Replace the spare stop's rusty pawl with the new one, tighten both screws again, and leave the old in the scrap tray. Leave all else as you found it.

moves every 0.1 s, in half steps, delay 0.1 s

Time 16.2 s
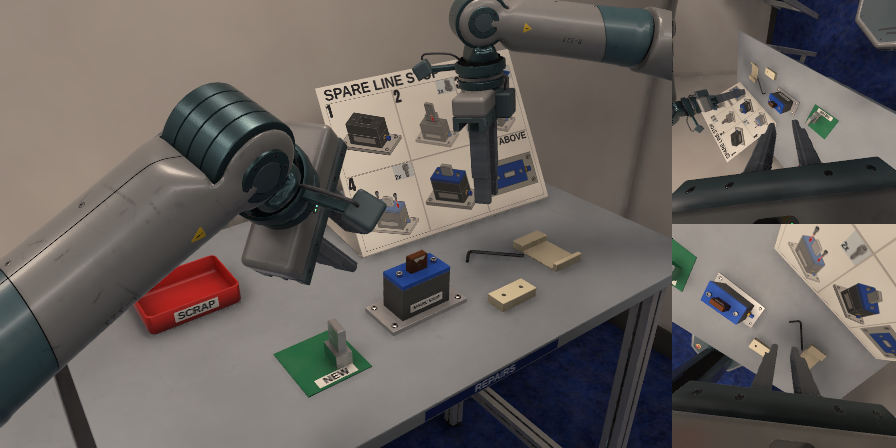C530 R554617469507600496540501592024e634566458 L499590392529571564470571436030e425576293

R534574549507466514500
R519586525
R507594507
R503592499502498501500
R501566498
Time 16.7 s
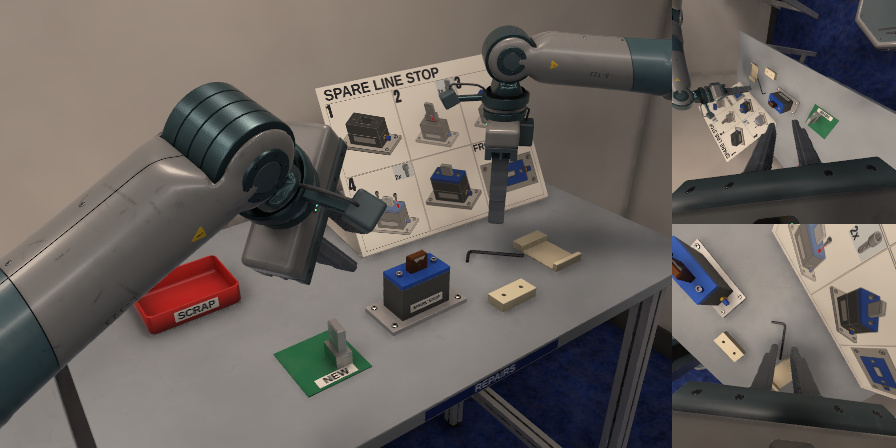C530 R559635476501600499525501597024e642574457 L499590392529571564470571436030e425576293

R502534497
hold
hold
hold
hold
hold
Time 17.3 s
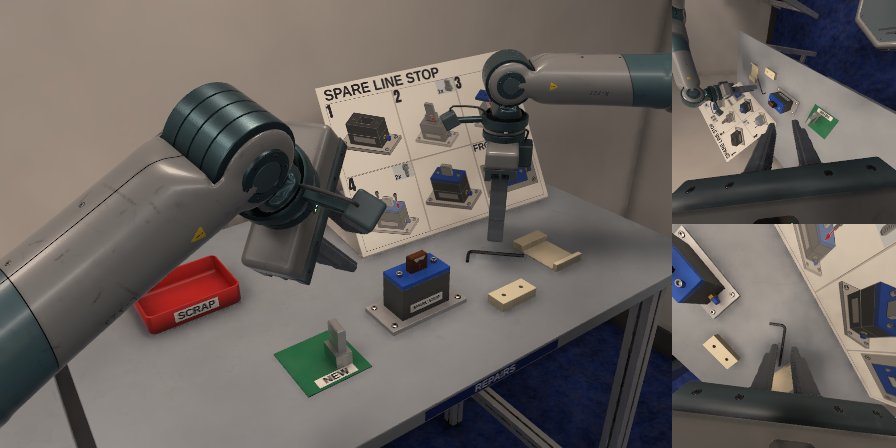C530 R559639476500600499525500597024e643575456 L499590392529571564470571436030e425576293

R496520495
R492542494
R492554494
R495548497
R499530497
hold
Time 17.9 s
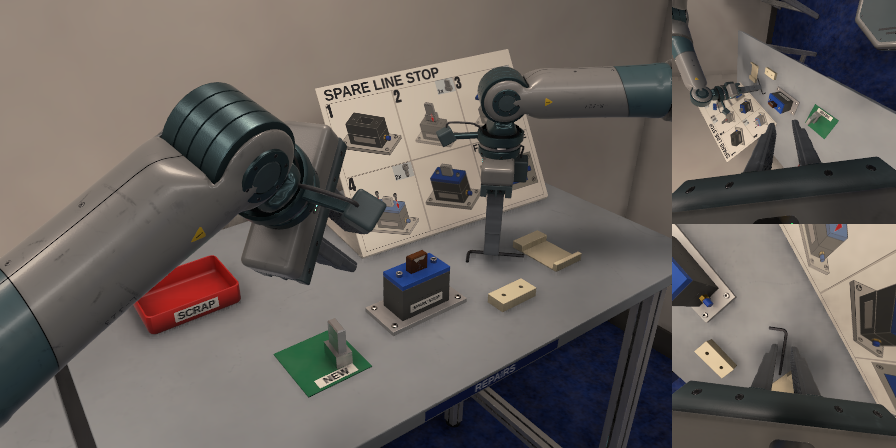C530 R558647476501600499525500597024e642577457 L499590392529571564470571436030e425576293

hold
hold
hold
R498498496
R496496495
hold
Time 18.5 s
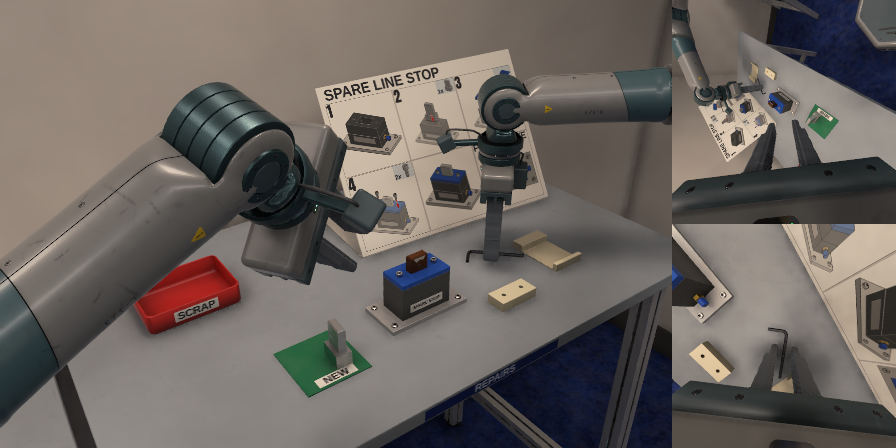C530 R558648475500600500525500597024e642577457 L499590392529571564470571436030e425576293

hold
hold
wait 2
R501498498500500500476
hold
hold
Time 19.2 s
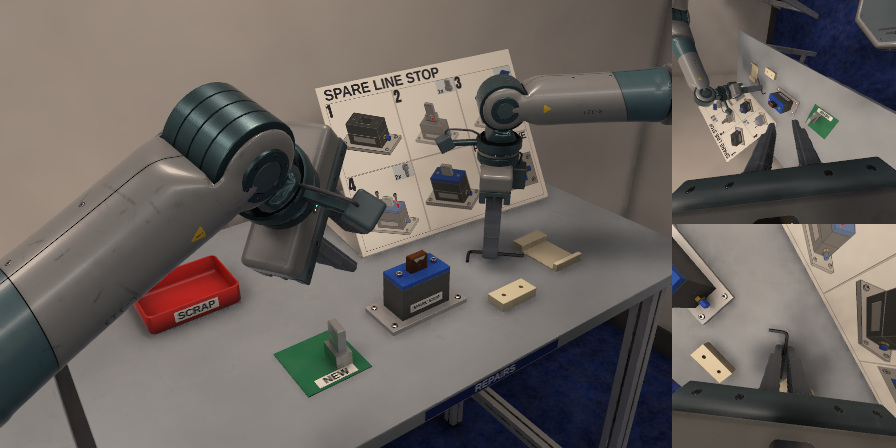C530 R557648475500600499525501597005e641577457 L499590392529571564470571436030e425576293

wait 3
R499466497
R501436498
R499408497
R501400496
R497400493e483466503
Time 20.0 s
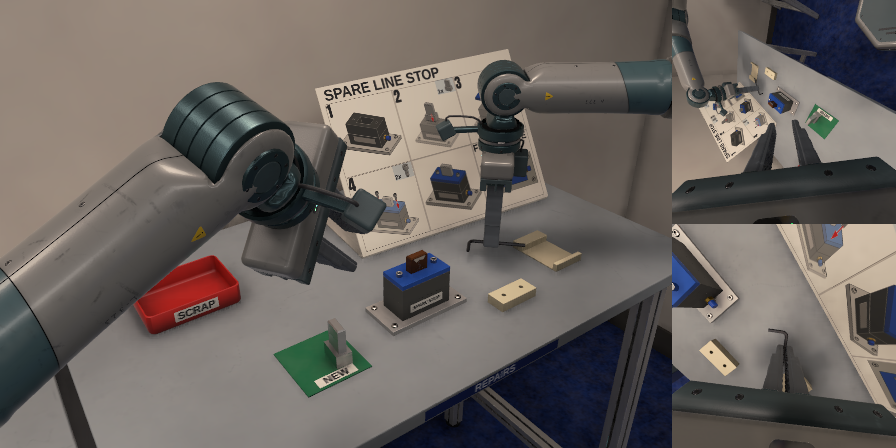C530 R557639475500600500525500597004e642575457 L499590392529571564470571436030e425576293

R491402484499504497500
R475412462496526488500
R458424433491550477500
R439442407487570470500
R429454390482580466500
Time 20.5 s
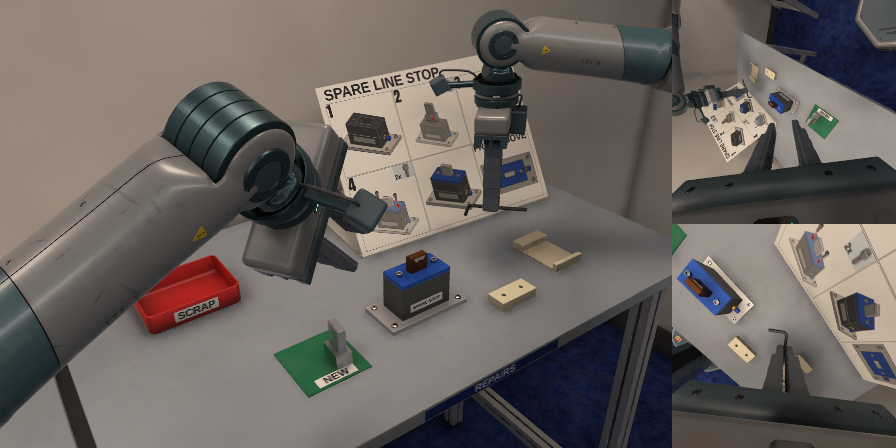C530 R553622469506600496540501591004e630567460 L499590392529571564470571436030e425576293

R424462382478584468500e380462514
R425464378473586472500e392466507
R422466376469586477500e411474503
R417466375467586481500e427486502
R413466375465586484500e440492501
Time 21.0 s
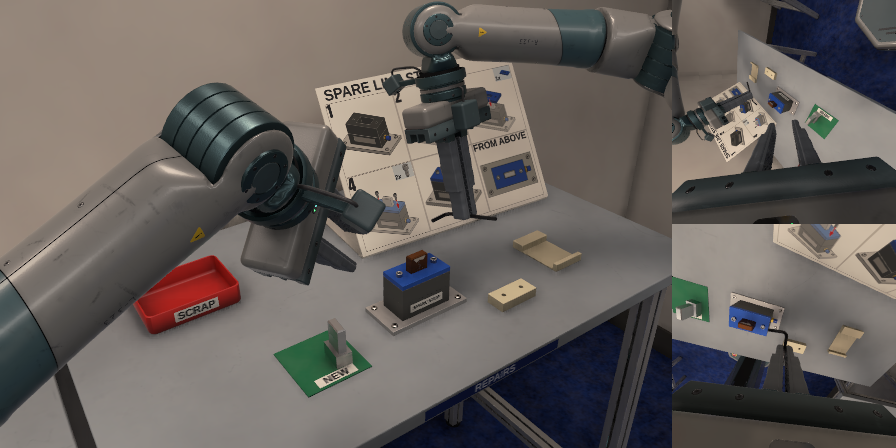C530 R538615446517594472584501554004e610561462 L499590392529571564470571436030e425576293

R408466374463586487500e461500501
R406464378461586493500e478500500
R405464379461586498500
R404462381459586504500
R403460383461584508500
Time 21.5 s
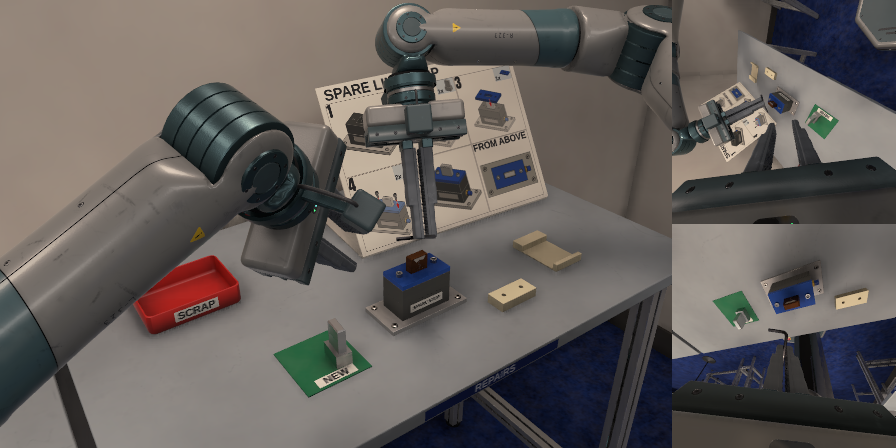C530 R520608422498583444600500497004e606560462 L499590392529571564470571436030e425576293

R411456385467570509500
R422450390476550508500
R441444405486530507500
R457444423
R476458450
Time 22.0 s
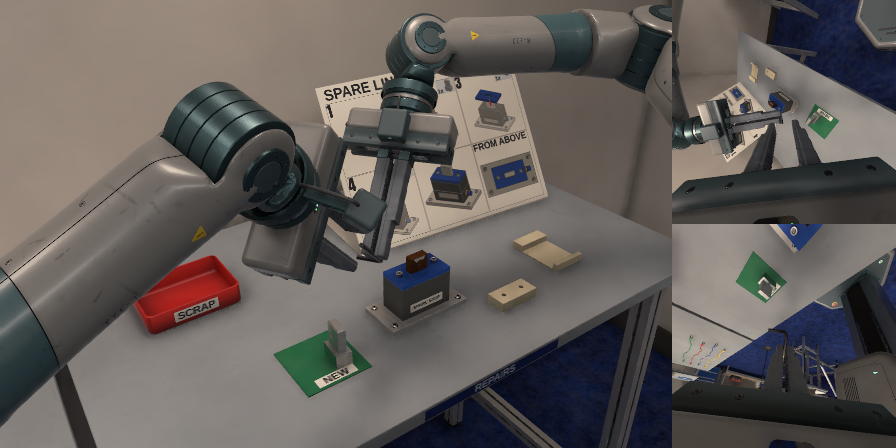C530 R504599401471571436591500459004e605558461 L499590392529571564470571436030e425576293

hold
R498490489
hold
hold
hold
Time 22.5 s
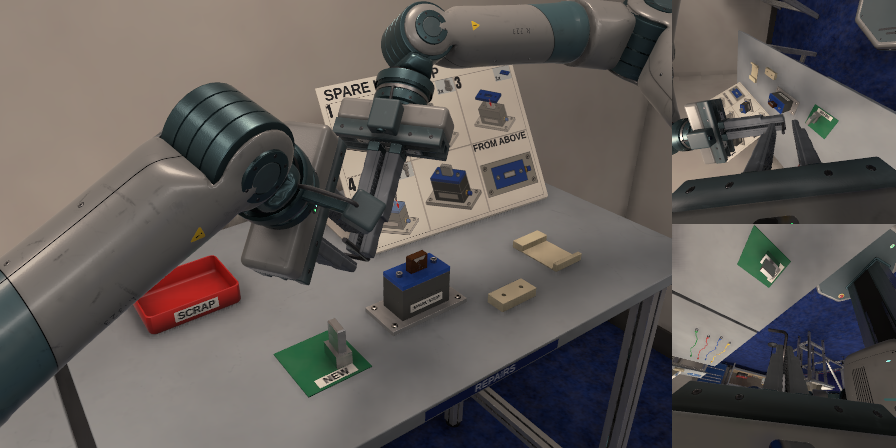C530 R501595396469570436590501457004e603556461 L499590392529571564470571436030e425576293

L502498497500500500470
hold
hold
hold
hold
hold
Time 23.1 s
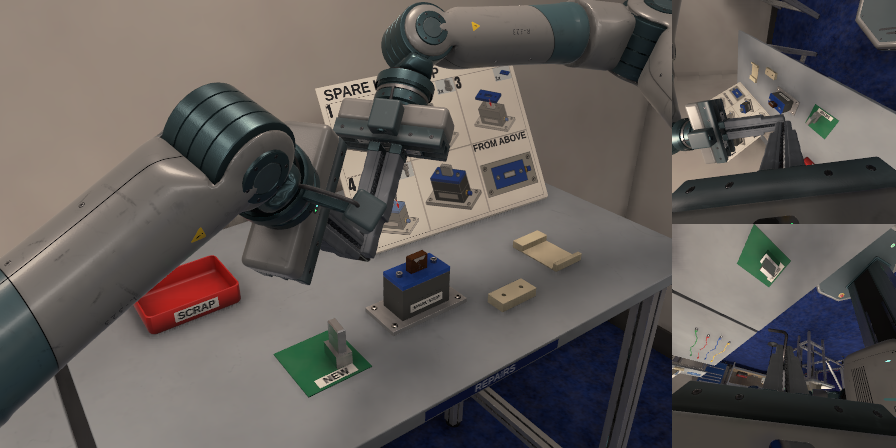C530 R501596396469570436591501458004e603557461 L499590392529571565470571436004e425576293

R501498498501500498515
hold
hold
L499498497
L499498497493484486500
L499498497482454459500
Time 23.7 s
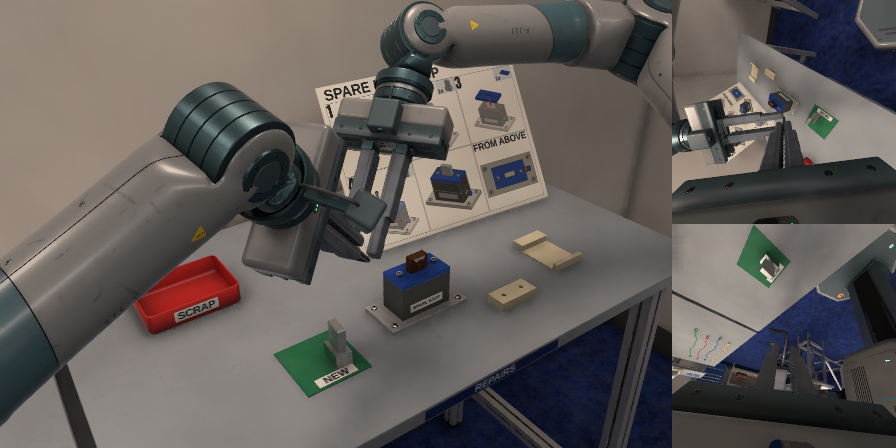C530 R502595396470570436591500458019e603556461 L499590392529571564470570436004e425576293

R499498497 L501500496471426432500
L501500496464408416500
L501500496461402411500
L502498497459402410500
R503504502 L502498497459402410500
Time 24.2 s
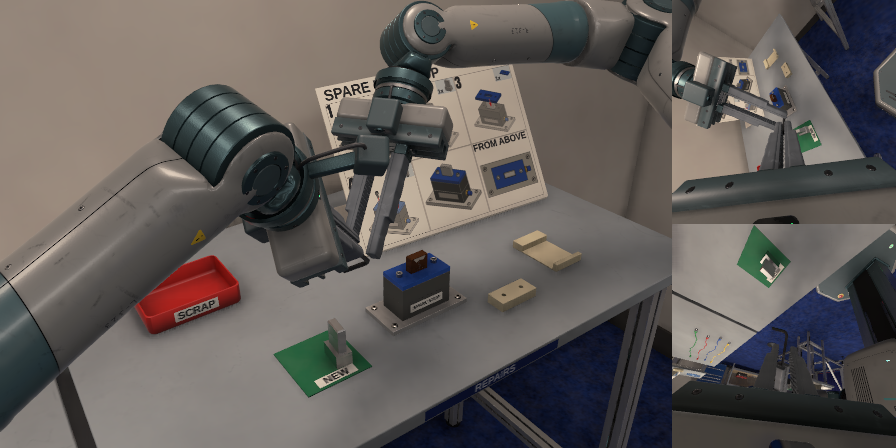C530 R501595396470570436591500458019e603556461 L499590391529571564540552424004e425577294

R506518509 L503498495459400410500e500500500
R511530517 L503498495466416425500
R511536519 L502498497479446452500
R509530518
R507520512
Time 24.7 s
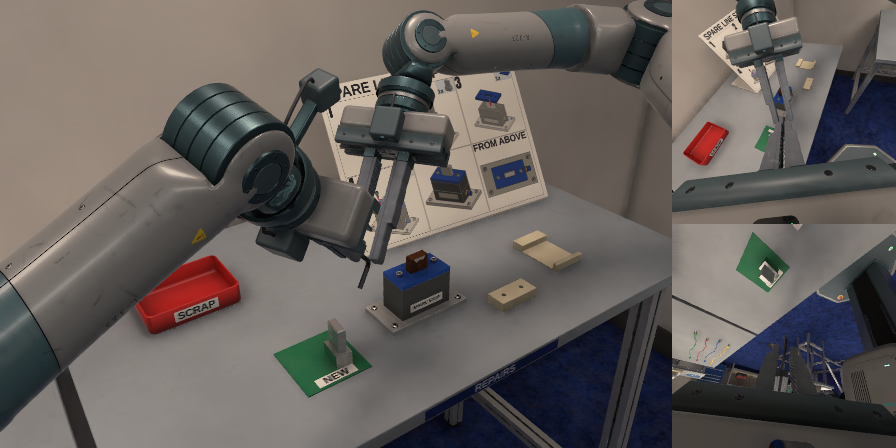C530 R503600399470570436591500458019e605559462 L499590391530571564590502456004e425577294

R504508505500500500500
hold
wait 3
R501496496
hold
R501496496
